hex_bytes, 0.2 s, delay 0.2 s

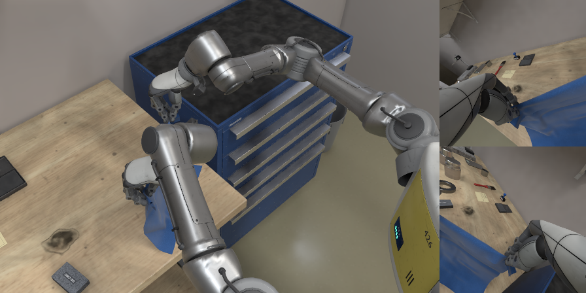R -127 842 830, 0 100 -4, -98 1 18, 0, tips 17 41 135, 25 52 135, 7 53 136, -11 51 132. L -161 862 606, -3 100 5, 100 3 1, 0, tips 18 -45 134, 25 -59 135, 6 -58 136, -11 -53 131. Camera 1964, 1 76 65, 100 -1 0

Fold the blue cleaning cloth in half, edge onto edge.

8089398EC7DE7DE817FFF8008008008008008008008008008008008008266F390485881781EFFF800800800800800800800800800800800800
